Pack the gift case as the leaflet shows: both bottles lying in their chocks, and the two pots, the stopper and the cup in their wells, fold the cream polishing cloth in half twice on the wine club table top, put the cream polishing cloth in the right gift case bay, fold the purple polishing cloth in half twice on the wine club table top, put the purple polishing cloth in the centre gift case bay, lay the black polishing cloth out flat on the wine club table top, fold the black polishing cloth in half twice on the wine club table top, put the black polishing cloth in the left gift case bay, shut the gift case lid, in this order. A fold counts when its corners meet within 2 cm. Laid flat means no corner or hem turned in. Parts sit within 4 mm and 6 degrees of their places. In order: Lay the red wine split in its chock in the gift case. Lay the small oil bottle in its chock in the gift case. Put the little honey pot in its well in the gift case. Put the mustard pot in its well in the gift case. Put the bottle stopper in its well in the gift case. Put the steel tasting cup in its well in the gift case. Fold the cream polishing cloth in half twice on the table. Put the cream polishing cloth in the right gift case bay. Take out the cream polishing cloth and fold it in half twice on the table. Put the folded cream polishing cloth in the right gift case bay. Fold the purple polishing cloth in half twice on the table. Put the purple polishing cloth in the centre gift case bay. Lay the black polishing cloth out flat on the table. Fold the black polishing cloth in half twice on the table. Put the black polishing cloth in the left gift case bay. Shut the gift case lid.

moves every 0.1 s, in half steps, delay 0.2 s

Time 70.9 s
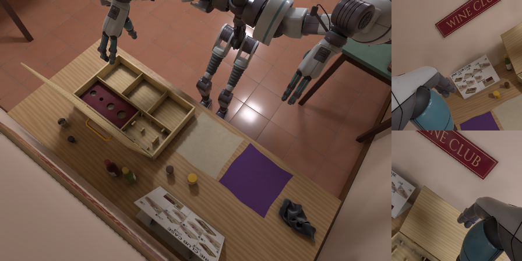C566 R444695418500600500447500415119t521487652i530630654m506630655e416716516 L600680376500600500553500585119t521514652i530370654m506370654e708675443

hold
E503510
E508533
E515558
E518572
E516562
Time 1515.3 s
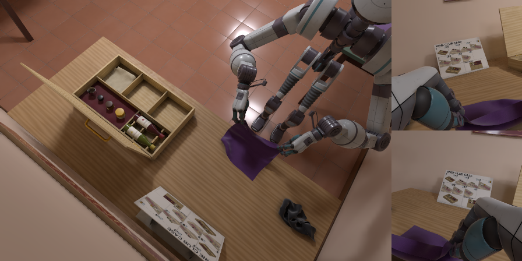C566 R584805399521588457442476422000t521549654i530563655m505562655e598824545 L636805362453588508558524578000t521451654i530436655m506438655e781818385

R485456454515500490500 L484454455515500490500
R482454454515500490500 L482454454515500490500
R482454454515500490500 L482456454515500490500e452454453
R482452454513500491500 L484456453512500489500e455452456
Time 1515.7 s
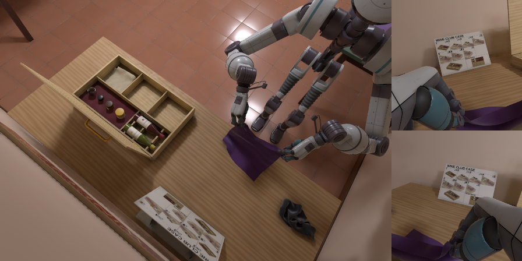C566 R582796391528590467440489420000t521549654i530563655m505562655e588818526 L632796353460590517559511580000t521451654i530436655m506438655e771811374

R483454455513500491500 L484456453512500489500
R486456456513500491500 L484454455513500491500
R486458456511500492500 L483458458511500492500
R486458459508500494500 L485460457510500493500
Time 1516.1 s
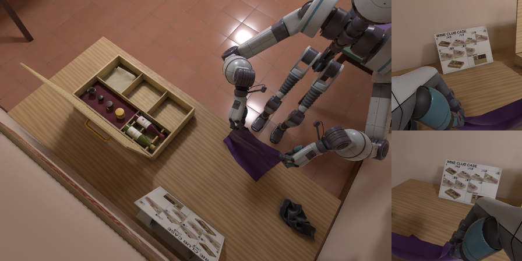C566 R579787382535590476440502420000t521549654i530563655m505562655e581810508 L629787344467591526560499580000t521451654i530436655m506438655e761802366

R485462461507500495500 L486464459
R482464464 L485464461503500498500
R482466464503500498500 L486466463502500496500
R483464465 L485464464
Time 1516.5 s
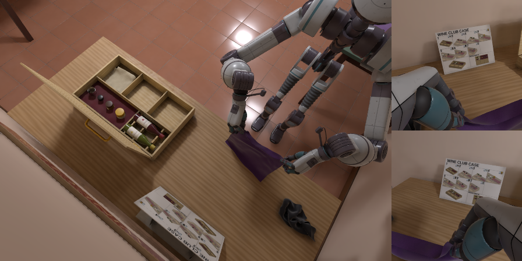C566 R576779373539590482441510420000t521549654i530563655m505562655e577802494 L626779335470590532560492580000t521451654i530436655m506438655e752794360

R482466464502500499500 L483468465502500499500
R484468463503500498500 L485468464503498498500
R485468461 L485466461503498498500
R486468463502502499500 L484466463
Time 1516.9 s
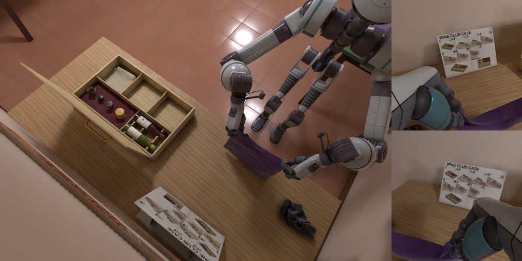C566 R572772366541590483441512420000t521549654i530563655m505562655e575795485 L623772328472590533560489579000t521451654i530436655m506438655e746788356

R488476472502502499500 L488474472502500499500
R493482480 L492482481
R496492491 L496492491
hold
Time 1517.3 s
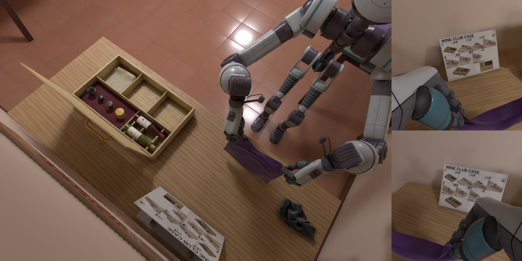C566 R569766359542589485441515421000t521549654i530563655m505562655e574789476 L620766321474590535559486579000t521451654i530436655m506438655e740781354

hold
hold
hold
R500500500
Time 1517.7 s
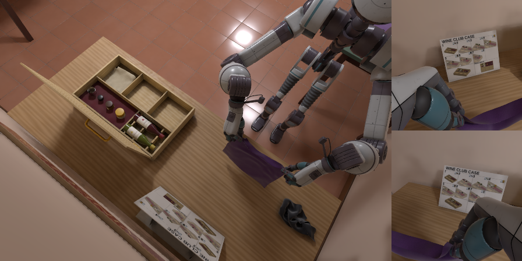C566 R569765359542590485441514421000t521549654i530563655m505562655e574788475 L620766321473590535559487579000t521451654i530436655m506438655e739780353

hold
hold
hold
hold
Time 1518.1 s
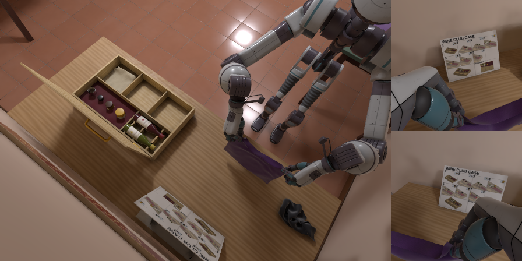C566 R569765359542590485441514421000t521549654i530563655m505562655e574788475 L620766321473590535559487579000t521451654i530436655m506438655e739780353

hold
hold
hold
hold
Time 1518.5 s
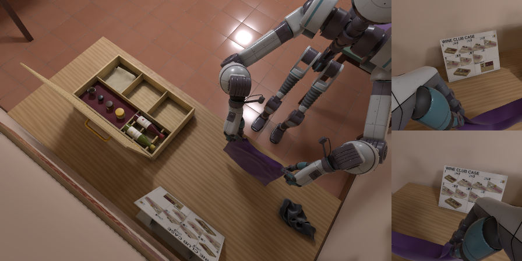C566 R569765359542590485441514421000t521549654i530563655m505562655e574788475 L620766321473590535559487580000t521451654i530436655m506438655e739780353

hold
hold
hold
hold
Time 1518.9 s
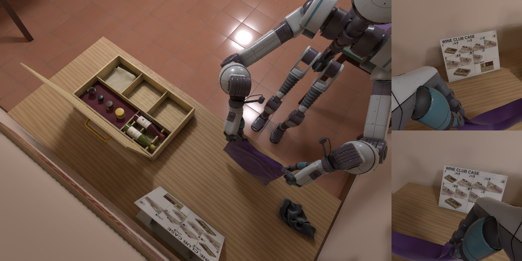C566 R569765359542590485441514421000t521549654i530563655m505562655e574788475 L620766321473590535559487580000t521451654i530436655m506438655e739780353

hold
hold
hold
hold
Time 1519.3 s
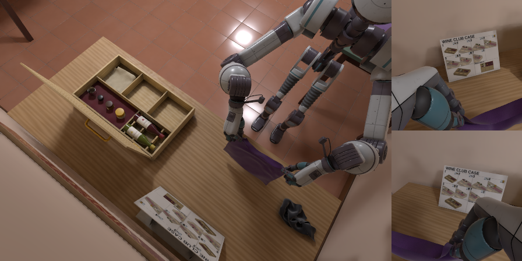C566 R569765359542590485441514421000t521549654i530563655m505562655e574788475 L620766321473590535559487580000t521451654i530436655m506438655e739780353

hold
hold
hold
hold
hold
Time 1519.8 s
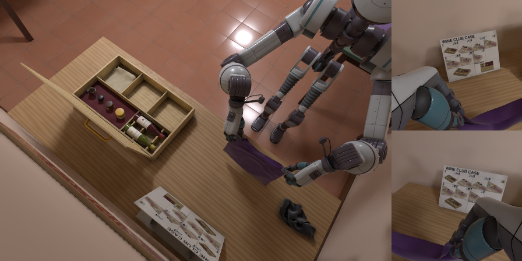C566 R569765359542590485441514421000t521549654i530563655m505562655e574788475 L620766321473590535559487580000t521451654i530436655m506438655e739780353

hold
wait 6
R496502498 L500502497
R494504495 L501504492
R489506491 L500506486
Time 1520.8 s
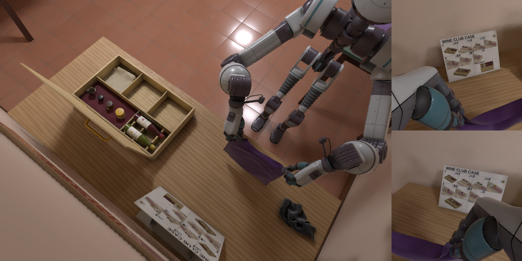C566 R569765359542590485441514421000t521549654i530563655m505562655e574788475 L620766321473590535559487580000t521451654i530436655m506438655e739780353

R488506489501498502500 L497506482
R486508488 L496506483
R488508489 L497508485
R489508491 L498510487
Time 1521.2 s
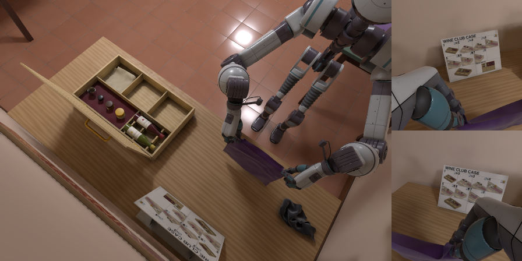C566 R567767357542590486441514420000t521549654i530563655m505562655e574787474 L620767318473590535559486579000t521451654i530436655m506438655e739780353

R490504492 L496508488
R493504493 L496506491
R494504495
L500502497
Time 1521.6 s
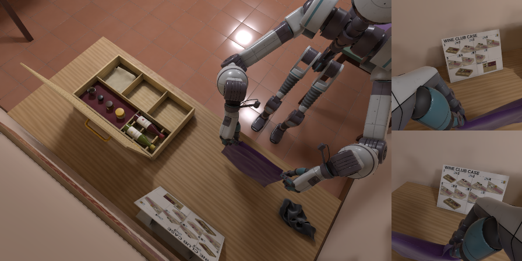C566 R565768355541590486442514420000t521549654i530563655m505562655e574786473 L619768315473590535559486579000t521451654i530436655m506438655e738780353

hold
hold
hold
hold
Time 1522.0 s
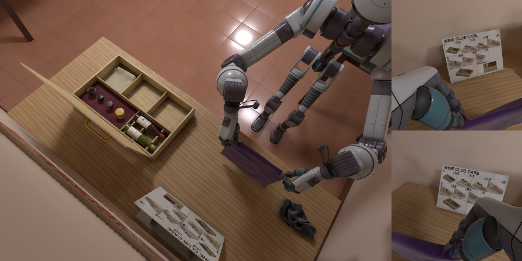C566 R564768354541590485441514420000t521549654i530563655m505562655e574786473 L619769315473590535559487579000t521451654i530436655m506438655e738780353

hold
hold
hold
hold
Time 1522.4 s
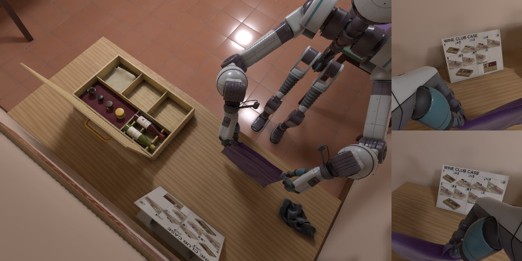C566 R564768354541590485441514420000t521549654i530563655m505562655e574786473 L619769315473590535559487580000t521451654i530436655m506438655e738780353

hold
hold
hold
hold
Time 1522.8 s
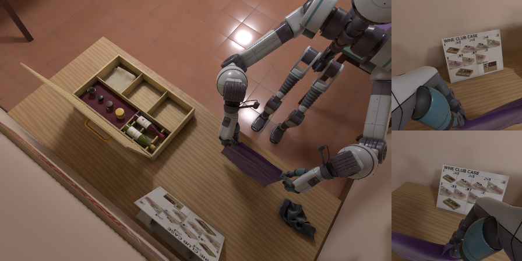C566 R564768354541590485441514420000t521549654i530563655m505562655e574786473 L619769315473590535559487580000t521451654i530436655m506438655e738780353

R501508504499502498500 L501506502
R504516509498502497500 L503512505
R506526513497500495500 L507518510
R509530513497500495500 L508518511
R513532518497502495500 L513520515
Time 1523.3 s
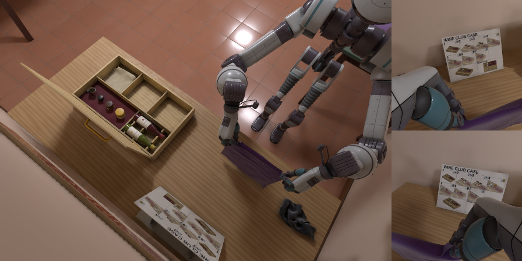C566 R565770355543589484441514421000t521549654i530563655m505562655e575788474 L619770315473590535559487580000t521451654i530436655m506438655e738781354

R515528521494502495500 L515522519
R514526524494500495500 L517522520
R516526526495500496500 L516522523498500501500
R516526526495500496500 L517524525
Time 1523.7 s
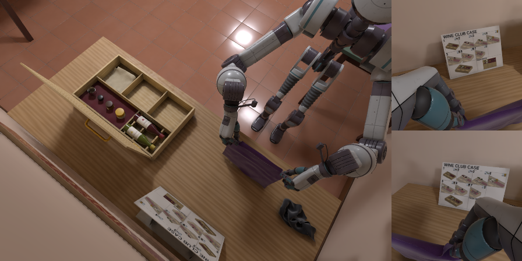C566 R568776359545587480441513421000t521549654i530563655m505562655e577795480 L622775319473590535559487580000t521451654i530436655m506438654e742785355

R517526525495500496500 L518524526498500501500
R518528526493500497500 L520524525497500502500
R518528529494500499500 L521526527497500502500
R518528529494500499500 L522526528497500502500
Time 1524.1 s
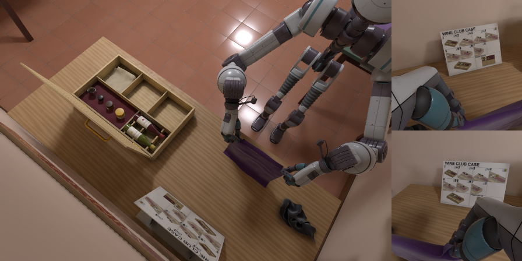C566 R571782364547585477441511420000t521549654i530563655m505562655e579802487 L625779324472590533559489580000t521451654i530436655m506438654e747790357

R519526528494500499500 L521528530497500502500e538520512
R521528527494500499500 L522528528497500502500
R521528527494500499500 L522530528497500502500
R521530527494500499500 L522530528497500502500
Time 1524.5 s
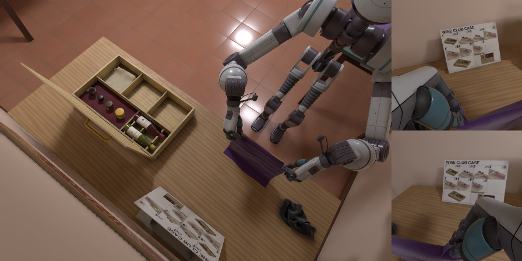C566 R575787370547584472440507420000t521549654i530563655m505562655e582809495 L630785329470590530559492580000t521451654i530436655m506438654e755795360

R519530528496500501500 L521532530497500502500m500504498
R518530529496500501500 L521530530497500502500
R518530529494500499500 L522528528497500502500
R521530530494500499500 L522528528497502502500
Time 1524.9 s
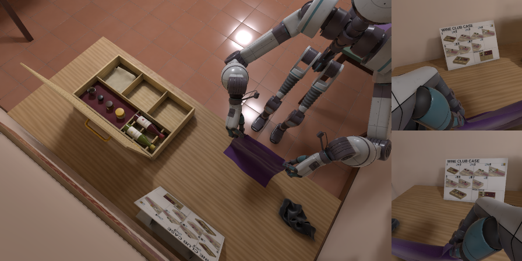C566 R579793375547583469440504420000t521549654i530563655m505562655e586815504 L634791335468591528559496581000t521451654i530436655m506438654e763800364

R522530528494500499500 L521530530497502502500
R519528528494500502500 L521528530497500502500
R518528526494500502500 L522526528497500502500
R518526526494500502500 L521524530495500503500
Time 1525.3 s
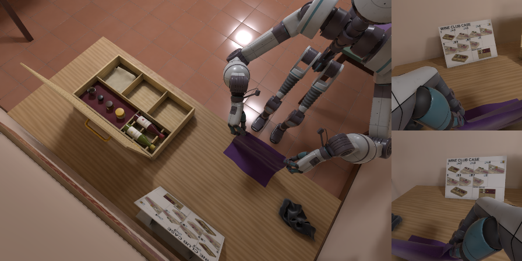C566 R583799381547581465440501420000t521549654i530563655m505562655e591820513 L638797341467591525559499581000t521451654i530436655m506438654e770804368

R518526526496498501500 L522526528495500503500
R519524528494498502500 L522526528495500503500
R519524528494500502500 L522524528495500503500
R521524530494500502500 L521524530495502503500
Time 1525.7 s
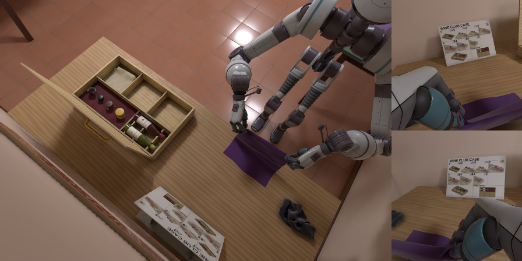C566 R587805386546580462441497420000t521549654i530562655m505562655e595824522 L643802347464591522559504581000t521451654i530436655m506438654e778808373

R521522530494500502500 L522524528495502503500
R521522530495500503500 L522524528495500503500
R521524530495500503500 L523524530495500503500
R522522528494500502500 L523524530495500503500
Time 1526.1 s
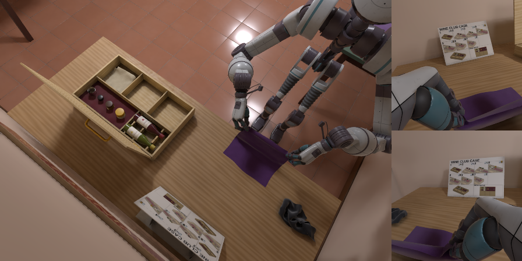C566 R591809392545579459440492420000t521549654i530562655m505561655e601828532 L647807353462590519559508580000t521451654i530436655m506438654e786811379

R519524528494500502500 L522524528495500503500
R515518521 L516518523
R510512515497500502500 L510510515498500501500
R506506505 L505504507
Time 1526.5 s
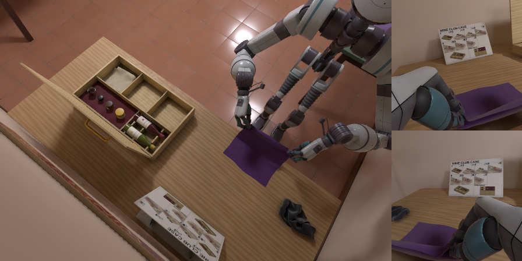C566 R595814398543578455440487421000t521549654i530562655m505561655e607830541 L652812359459590516559513580000t521451654i530436655m506438654e793814385

hold
L500500500
hold
hold
hold
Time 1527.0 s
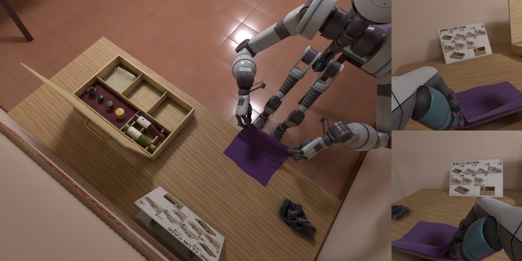C566 R597815399542578454441486421000t521549654i530562655m505561655e610831544 L653813360459590515559513580000t521451654i530436655m506438654e796814387

hold
R498502497505500497500 L494502495503500498500
R495502493510498493500 L488502489508500494500
R492504489515498490500 L483504483513500491500
R489506488518500490500 L482504481516500489500
R488504486519500489500 L480504482518500487500
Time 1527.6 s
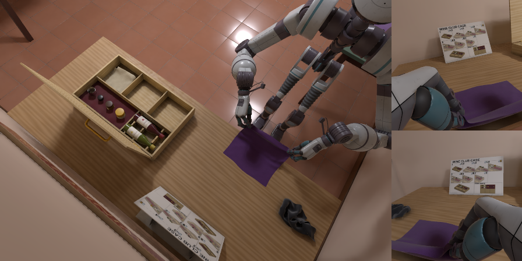C566 R597815398544579457441490420000t521549654i530562655m505561655e608830542 L651813359461590518559510580000t521451654i530436655m506438654e793814385

R489504488519500489500 L480504482518500487500
R488504486519498489500 L481506479518500487500
R488506486519498489500 L482506478516500489500
R489506484519498489500 L481506479516500489500
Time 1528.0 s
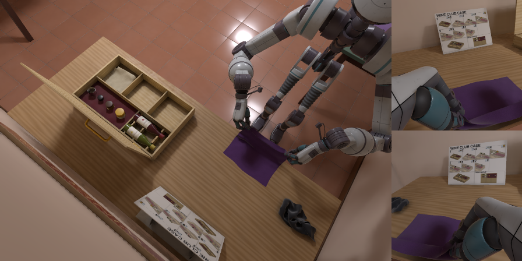C566 R595816396551580467441505420000t521549654i530562655m505561655e601828535 L648814356468590529559495580000t521451654i530436655m506438654e785813380

R487508485520500491500e478488452 L481508479517500486500
R486508483520500491500 L481508477517500486500e456482472
R485510481520500491500 L481512477517500486500
R485510481520498491500 L483512475518500487500
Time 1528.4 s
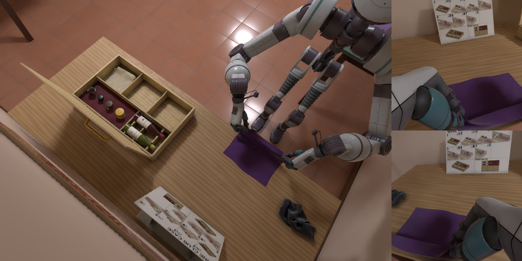C566 R592818394557579479443521421000t521549654i530563655m505561655e596825526 L644816352476589540558480579000t521451654i530436655m506438654e775811375

R486512480520498491500 L480514478518500487500
R485512481520498491500 L478512476516500489500
R483512483519500489500 L480514478515500487500
R485512481518500490500 L481514477515500487500
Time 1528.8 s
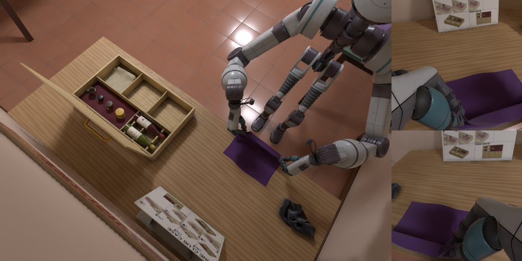C566 R590820390563577491445536424000t521549654i530563655m505561655e592821516 L641818348484584551556465575000t521451654i530436655m506438654e766808371

R485514479519498492500 L483514475515500487500
R486516480519496492500 L483516475516500489500
R485516481519498492500 L483518475515500490500
R486518480517498493500 L484520477514500488500
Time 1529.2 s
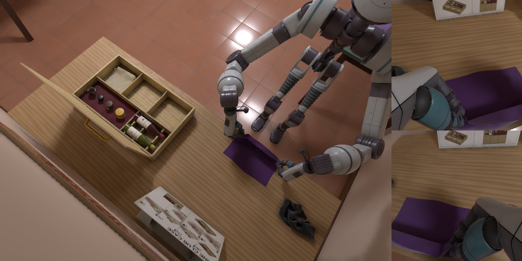C566 R587823387569572501449550430000t521549654i530563655m505561655e589818507 L637821344492579561552451570000t521451654i530436655m506438654e756805368

R486516480517498493500 L485518479514500488500
R486516480519498492500e479470463 L482518478514500488500
R487516482516498491500e471462472 L483520480514500488500
R488512486513498494500e478468479 L487514482511500492500
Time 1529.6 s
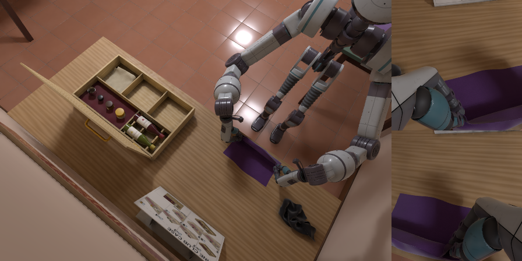C566 R584826383573567512454561436000t521549654i530563655m505561655e587814497 L634824339498572570548439564000t521451654i530436655m506438654e747802365

R491510491508500497500 L492510489508500494500
R498504494504500499500
R502500499
hold
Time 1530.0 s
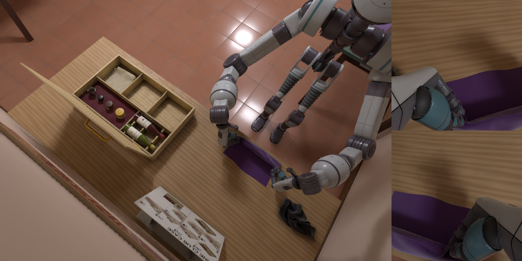C566 R582829381576562519458570442000t521549654i530563655m505561655e583808492 L631827336503565576544431558000t521451654i530436655m506438654e740799364

L500500500
hold
hold
hold
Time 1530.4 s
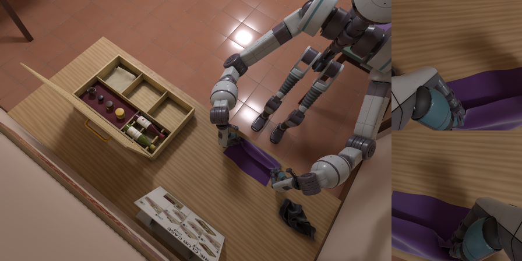C566 R582829381576562519458570442000t521549654i530563655m505561655e583808492 L631827336503565576543431558000t521451654i530436655m506438654e739799364

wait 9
R499500498
R497502495502500499500e493492497 L498504497502500499500
R494504492503500498500e488484494 L495508493503500498500
R489508488505500497500e485478489 L491512491504500495500
R487510485507500495500e486478483 L490512490505500494500
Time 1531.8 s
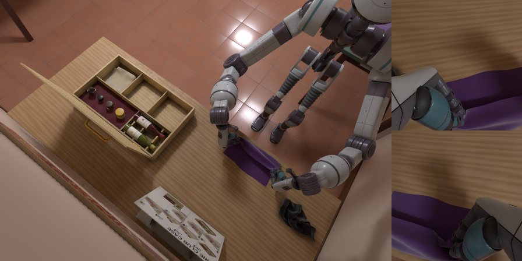C566 R582829380576562520458570442000t521549654i530563655m505561655e582807491 L631827336503565576543431557000t521451654i530436655m506438654e739799364

R487510485508500497500 L492512489505500494500
R487510485508500497500 L494512487507500495500
R490508485508500497500 L491512487507500495500
R488510486505500497500 L491514487505498494500
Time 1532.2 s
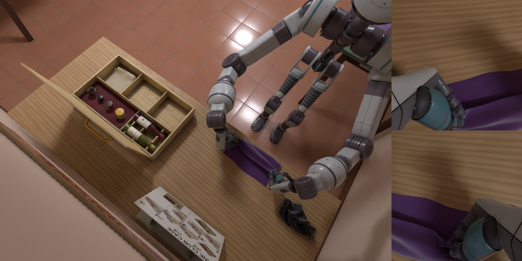C566 R580831378578558522460574446000t521549654i530563655m505561655e579803488 L630830334506562578541427555000t521451654i530436655m506438654e735797364

R488508486505500497500 L492512489504498495500
R489510488506500498500 L493512490504500495500
R492508489504498499500 L493510490
R490508490504498499500 L493508490503500498500
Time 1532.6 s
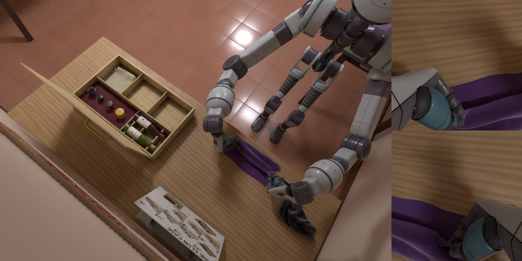C566 R577832375580555525463577449000t521549654i530563655m505561655e580801482 L628832331507558581537423552000t521451654i530436655m506438654e729795363

R491508491 L494508492
R493506490503500500500 L494508492503500498500
R493508490503498500500 L496508491
R493506490503498498500 L496508491500500497500
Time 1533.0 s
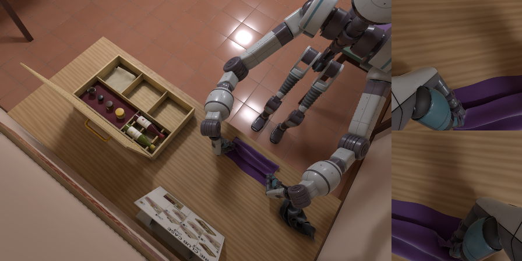C566 R575834373580553527464579451000t521549654i530563655m505561655e580798478 L627834329508555583536421549000t521451654i530436655m506438654e725793363

R494508492 L497508492500500497500
R497504495 L498504494502500499500
R498502497
L500500500
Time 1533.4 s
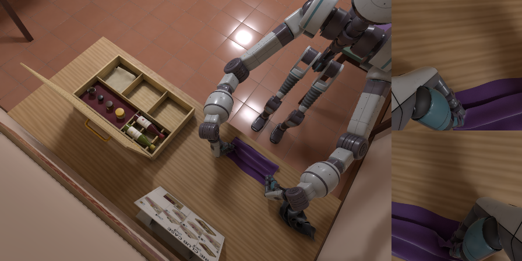C566 R574835371580552529465581452000t521549654i530563655m505561655e581797474 L626836328509554584535420548000t521451654i530436655m506438654e722791363

hold
hold
hold
hold
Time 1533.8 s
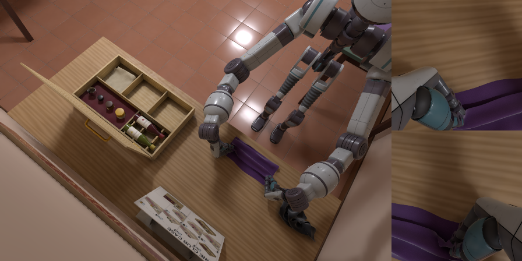C566 R574835370580552529465581452000t521549654i530563655m505561655e581796474 L626836327509554584535419548000t521451654i530436655m506438654e722791363

hold
R500496500503500500500 L498496497
R499492498 L497494495
R497492495 L494492495
R494496495 L494496495502500499500
R494500495 L493498493
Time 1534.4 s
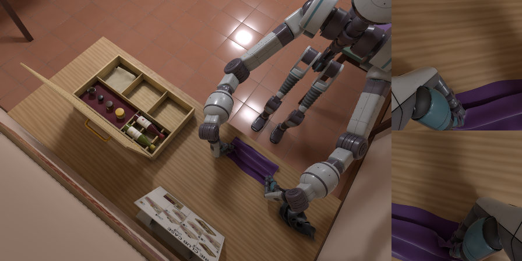C566 R574834370580552529465581453000t521549654i530563655m505561655e581796473 L625835327509554584535419548000t521451654i530436655m506438654e721790363

R494500495 L493500493
R495504493 L495502493
R497504495 L498504494
R498506497 L499508496
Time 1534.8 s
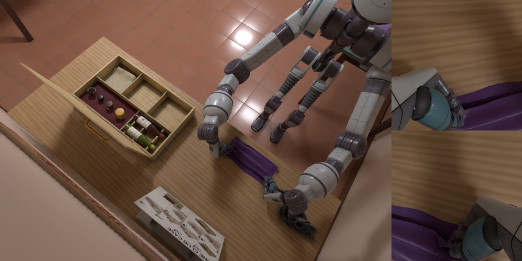C566 R573834369580552530465581453000t521549654i530563655m505561655e581795472 L624835326510553584534419547000t521451654i530436655m506438654e719788362

R499506498 L499508498
R499506498 L497506500
L500504500
L500502500
